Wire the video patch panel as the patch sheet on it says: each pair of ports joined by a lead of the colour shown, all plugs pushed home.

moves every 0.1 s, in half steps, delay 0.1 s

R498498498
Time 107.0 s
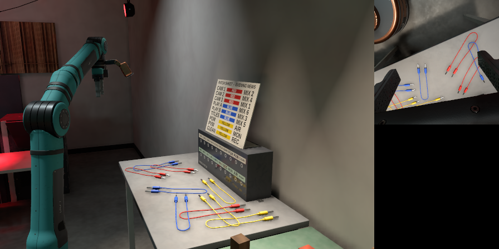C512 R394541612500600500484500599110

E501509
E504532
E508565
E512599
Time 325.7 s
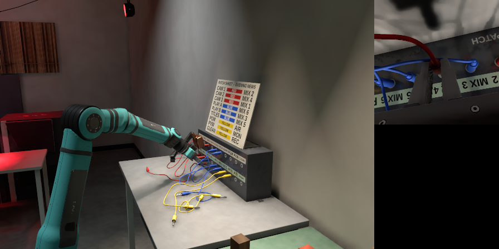C512 R519637633568569526465500594013

R524498511
R528494511500500500500
R534494511
R536496512
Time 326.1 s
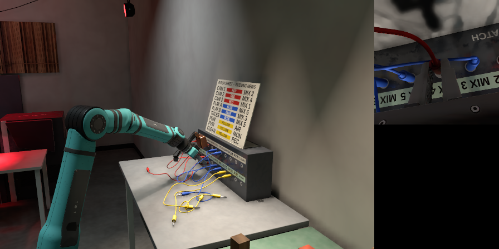C512 R523637635567569525464500593013

R534496511
R529496509
R527496508
hold
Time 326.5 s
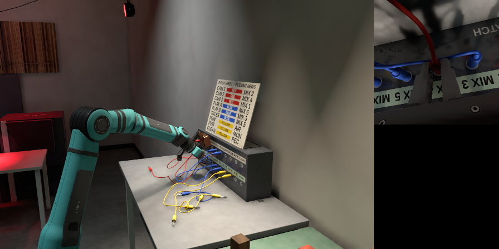C512 R528637637567570525464500593013

R510496502
R504496500
R497496497
hold
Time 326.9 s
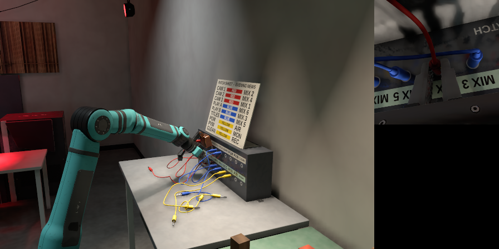C512 R528637637567570525464500593013

R497496497
hold
hold
R499496497500500500510
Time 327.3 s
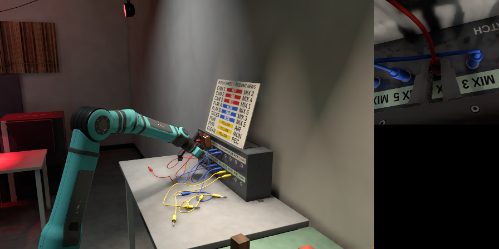C512 R528637637567569526464500593013

R501496498500500500514
R499494497
R495492496501500498504
R485482494
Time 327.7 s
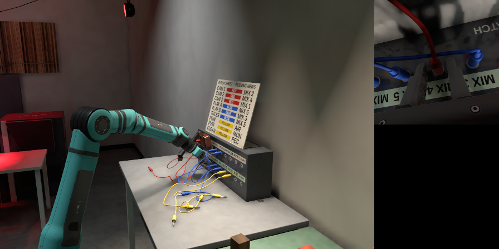C512 R528637637567569526464500593031

R471470491500500500510
R447456493
R422444496499496502520
R398438504499492502500
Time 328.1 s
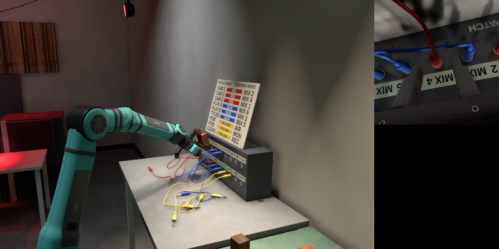C512 R523632636567569526464500593051

R382434512499490502525
R370434523498488504500
R364434529498488504521
R360440530498486504500
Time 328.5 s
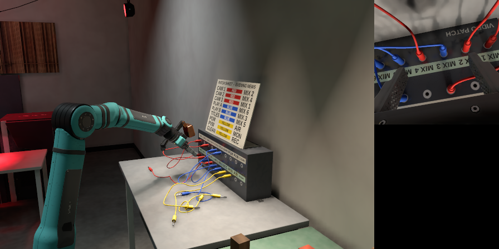C512 R503621638565570529459500591096

R356446530498486504507
R354458531498484504500
R350468533498484504500
R349478534498484504500
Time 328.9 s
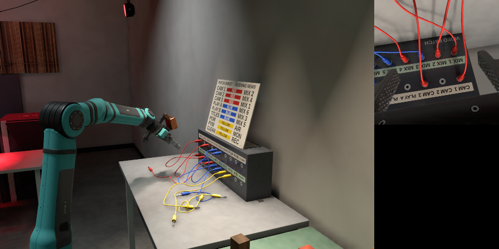C512 R478613644561571534451501587110

R349484533497486505500
R360488530497486505500
R379492527498488503500
R407494520501490503500
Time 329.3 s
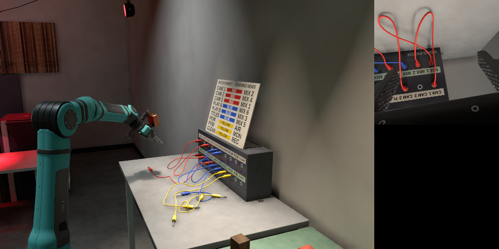C512 R454611650557573537444501583110

R435494513501492503500
R464496506
R482496502
hold
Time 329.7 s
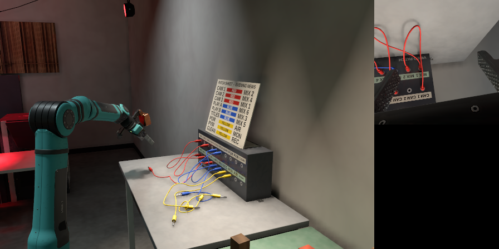C512 R443610652555574540441501580110

hold
hold
R500502497499494502495
R502508497498484503483
R505520494495470506500
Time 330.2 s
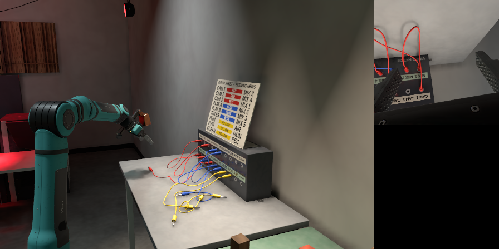C512 R443611652553574540439500579095

R506532492494456508483
R508542488489444509500
R510546487489436508489
R511550485488432507500
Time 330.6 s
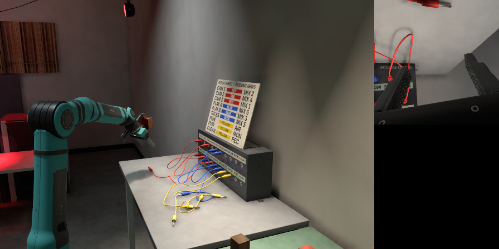C512 R444617651538579548421501561066

R511548488493430505495
R511546487499430503500
R510544487506432500500
R511542488510436499500
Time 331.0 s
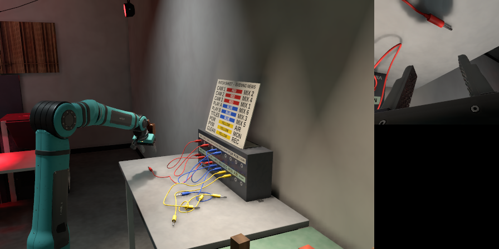C512 R446625649514582556403500524060

R510542488516438501500
R509538489520438502500
R508536488522440504500
R507532488522444504500
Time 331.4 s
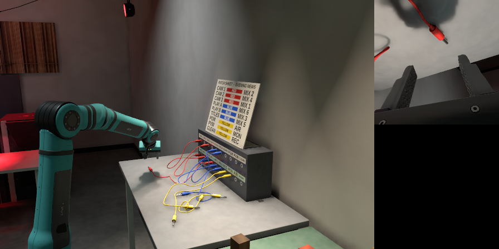C512 R448633648492576564401500488060

R506526491517452505500
R504520493514464503500
R502508494509478503500
hold
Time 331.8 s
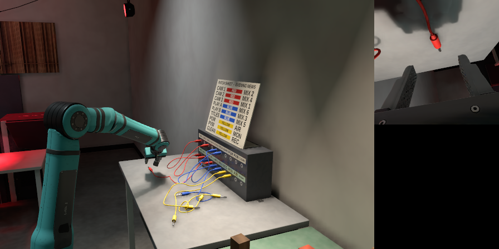C512 R450638646473569567407500462060

R497498497502496501500
hold
hold
R496510509500500500472
R491522520
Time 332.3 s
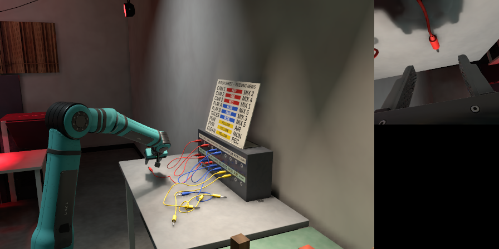C512 R449638646470568567409500459060

R485540535
R480548539
R481550533
R487546525
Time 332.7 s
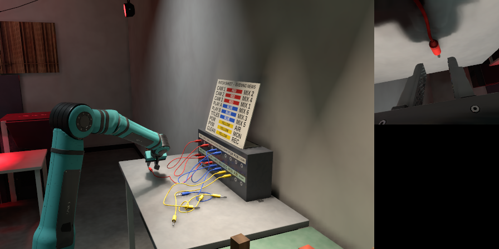C512 R447644651470568567409500459032

R492534512
R495524506
R497514503
hold
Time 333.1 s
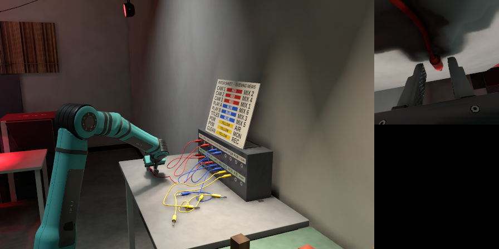C512 R446651655470568567409500459032

hold
hold
R497496497500500500468
hold
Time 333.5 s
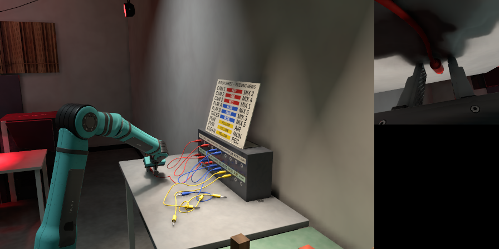C512 R446652655470568567409500459032

hold
hold
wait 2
R498488499
R501474498
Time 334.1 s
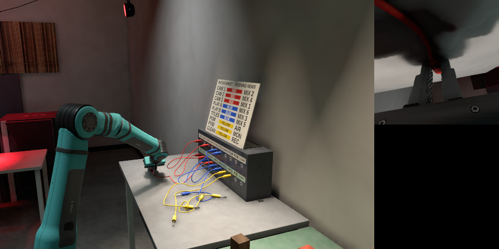C512 R446652655470568567409500459013

R506452501500504500500
R515430500500512500500
R531408503500528500500
R549394503500542500500
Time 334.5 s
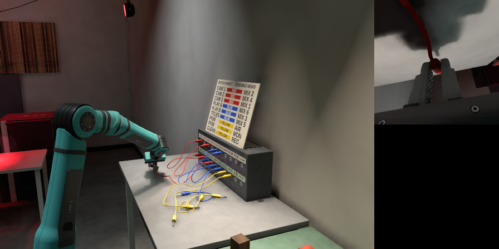C512 R447646655472568567408500461013

R567386503501556498500
R580388503501566498500
R585396503500572498500
R584406503502570498500
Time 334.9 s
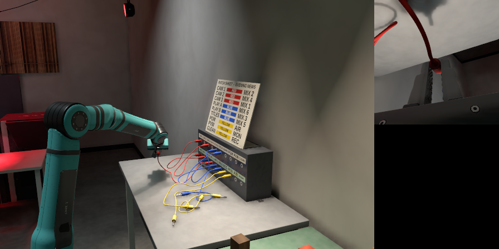C512 R459626656496569572400499494013

R582416502502568498500
R580430500502566498500
R579444498502566498500
R579460497501568498500
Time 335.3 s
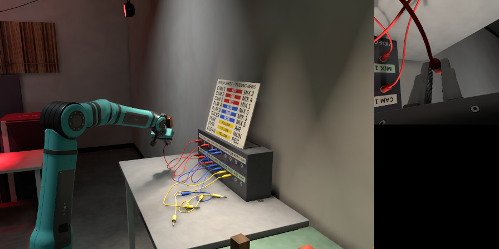C512 R473613656524569569406499533013

R578478496499568498500
R581488496499570498500
R587500493501574497500
R592504492500576497500
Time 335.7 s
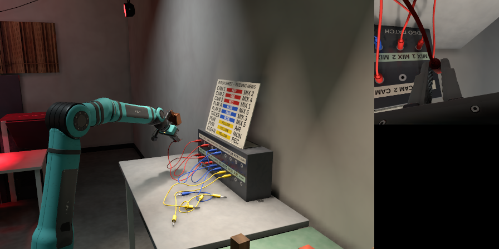C512 R486610656548569554426499567013

R589510495500570497500
R584514500500560497500
R572520503499542497500
R558522506499526497500
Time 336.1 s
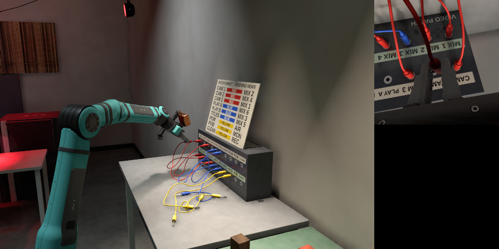C512 R501612656565569532457499590013

R541518505
R526512506
R514506503
hold
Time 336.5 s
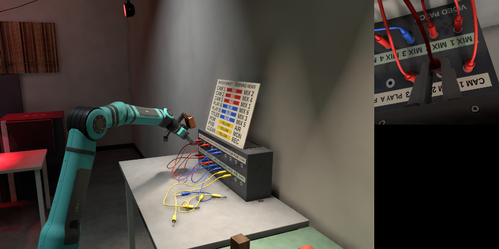C512 R508615657568568526464500593013

hold
hold
R504494500500502500500
R515494501
R522494504
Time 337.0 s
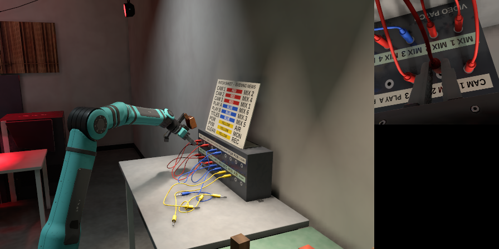C512 R509615658568568526464500593013

R526496505
R529496509
R533498510
R534496511
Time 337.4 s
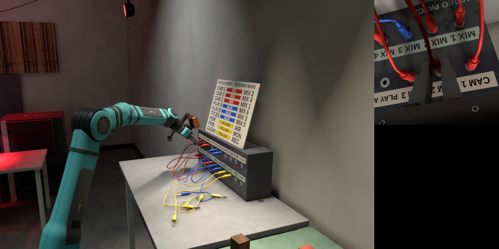C512 R514615659568568526465500594013

R534496511
R529498509501500498500
R525498507
hold
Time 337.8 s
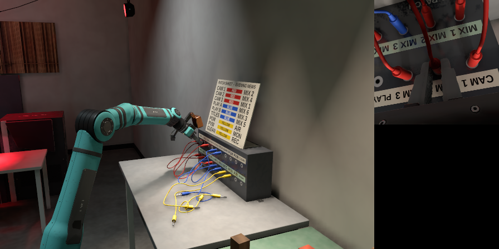C512 R518615661568569525465500594013

hold
R503496499
R497496497
R495496496
hold
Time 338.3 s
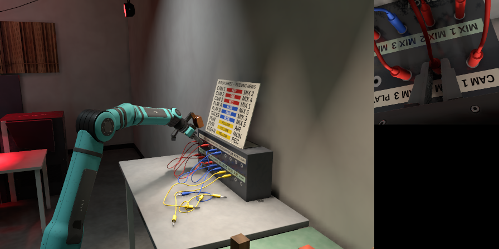C512 R519615661568568526465500594013

hold
hold
R499496497500502500513
R497494497
R493490495500500500506
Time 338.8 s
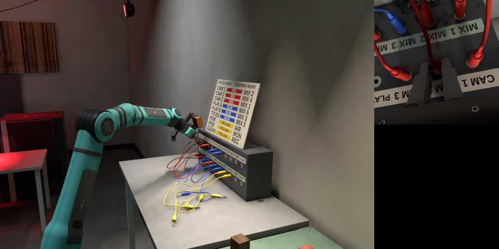C512 R519615661568568526465500594026

R483482489
R474472479500502500511
R461462457499506502500
R453458431499510504522
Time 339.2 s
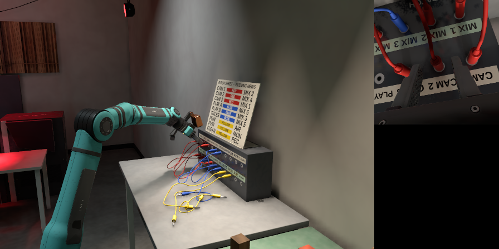C512 R517613660568568526465500594043

R450462397498516506500
R452470371497520509526
R453480353496524511500
R455484344496526513519
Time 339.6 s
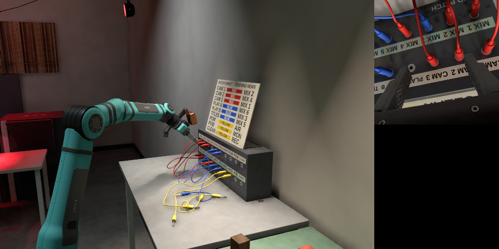C512 R509608645568570520472500596086

R456488338497528514500
R457488338497530514505
R457488337498528514500
R456488337498528514500
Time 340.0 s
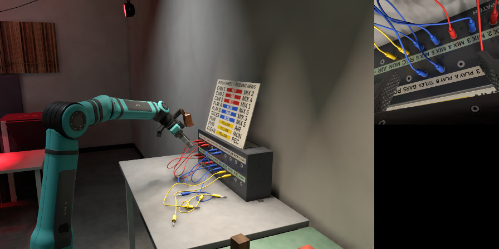C512 R502605618565575509487500599110

R456488336499528514500
R455490340499528514500
R459490352498526512500
R463490369498524510500
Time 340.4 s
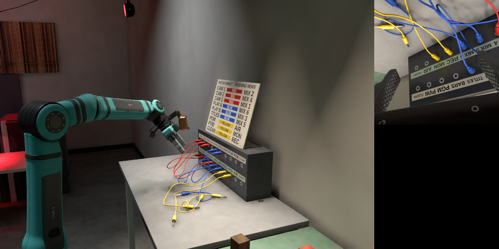C512 R494604591560580499503499600110

R473492402499518508500
R480494430499514506500
R489496461
hold
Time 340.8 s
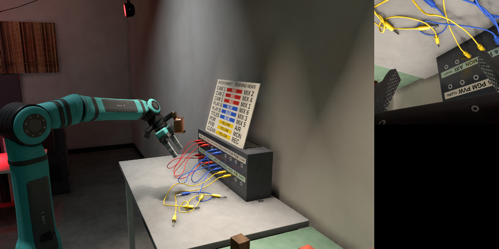C512 R489603573555583492515500599110

hold
hold
R508504497500500500493
R517516495501500496475
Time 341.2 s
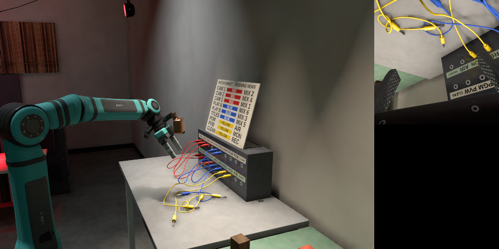C512 R489603571554583490517501599110

R537534494501500492500
R554550493500500488480
R574566492497500484500
R584578492497502482493
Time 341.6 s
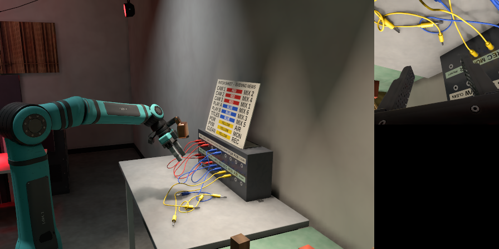C512 R496609570558581490517500599067

R592584491497502480500
R592586492497502480500
R586580493497500482500
R574568493499500484500
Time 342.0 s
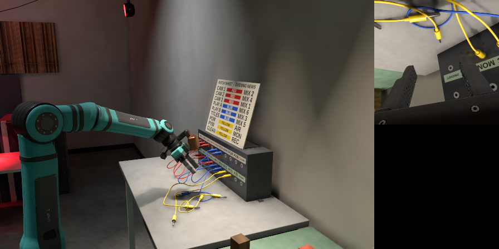C512 R511624569566574488518500598059

R555550492499500486500
R537534493
R520518496
hold
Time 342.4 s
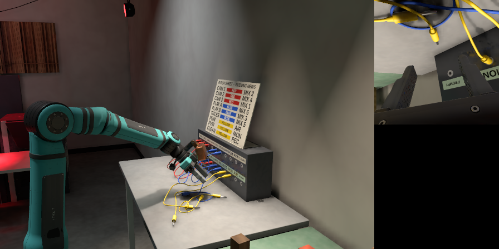C512 R521633568571569487518500598059

R502500498500500498500
hold
hold
hold
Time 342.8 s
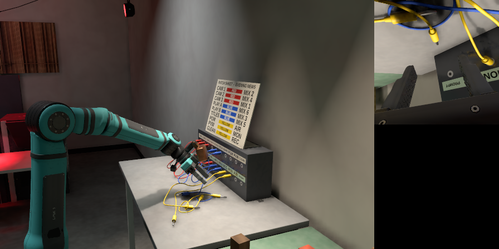C512 R521634568572569487518500598059

R511512496500500500473
R524530496
R541556493500498498500
R551570491
R545572490
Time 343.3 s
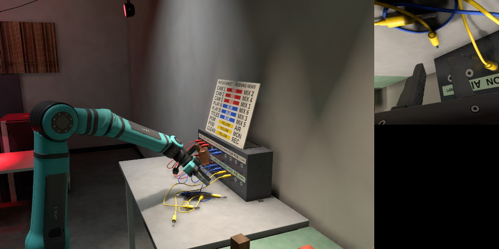C512 R525638568572569487518500598032

R535562492
R521546494
R511532496
R506516497
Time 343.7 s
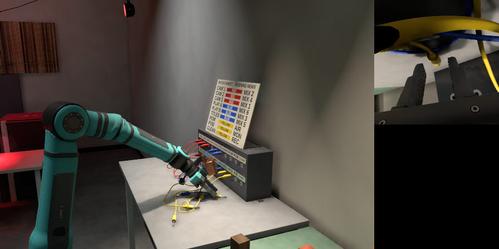C512 R532650567572568488517500599032

hold
R500500498
hold
R500498498500500500468
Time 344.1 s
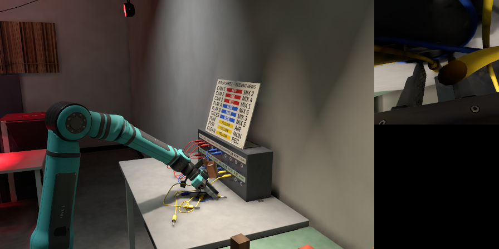C512 R533652567572568488517500599032

hold
hold
hold
hold
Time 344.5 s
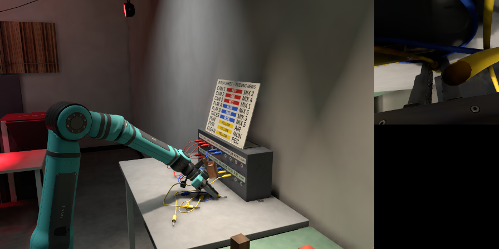C512 R533652567572568488517500599013

R498496498
hold
hold
hold
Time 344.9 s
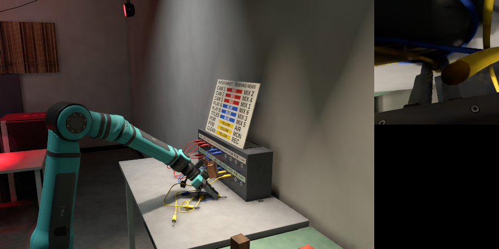C512 R533652567572568488517500599013

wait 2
R500488498
R500476498
R500458498500496500500
R498444500500490500500
